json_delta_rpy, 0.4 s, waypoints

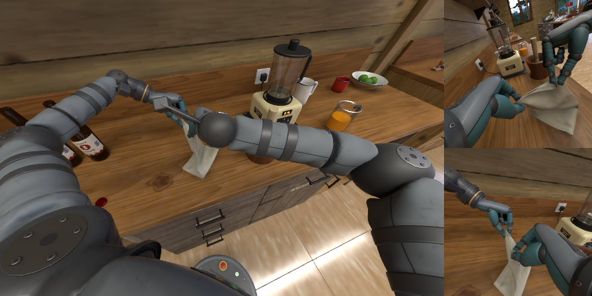R 389 266 171, -1 52 -85, 95 27 16, 0, tips 15 38 126, 17 53 126, 6 45 63, -10 43 56, -22 42 51. L 449 344 138, -6 -43 -90, -78 59 -23, 0, tips 16 -38 125, 19 -52 126, 6 -44 65, -10 -41 58, -21 -41 52. Camera 126 37 490, 59 28 -76, 43 -90 0

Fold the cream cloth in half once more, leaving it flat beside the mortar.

{"right": {"position": {"x": -3.8, "y": -21.2, "z": 54.8}, "rotation": {"roll": -0.7, "pitch": -2.9, "yaw": -2.9}, "thumb": {"thumb_x": 1.1, "thumb_y": 16.3, "thumb_z": -5.6}, "index": {"index_x": 1.8, "index_y": -15.0, "index_z": -5.6}, "middle": {"middle_x": 0.0, "middle_y": -0.2, "middle_z": -0.3}, "ring": {"ring_x": -0.1, "ring_y": 0.3, "ring_z": -0.1}, "little": {"little_x": 0.4, "little_y": 0.0, "little_z": 0.0}}, "left": {"position": {"x": -24.5, "y": -0.5, "z": 75.5}, "rotation": {"roll": -1.9, "pitch": 1.4, "yaw": 14.5}, "thumb": {"thumb_x": 0.7, "thumb_y": -15.8, "thumb_z": -5.3}, "index": {"index_x": 0.4, "index_y": 14.5, "index_z": -6.0}, "middle": {"middle_x": 0.0, "middle_y": -1.0, "middle_z": -2.0}, "ring": {"ring_x": -1.0, "ring_y": -1.0, "ring_z": -1.0}, "little": {"little_x": 0.0, "little_y": -1.0, "little_z": -1.0}}}
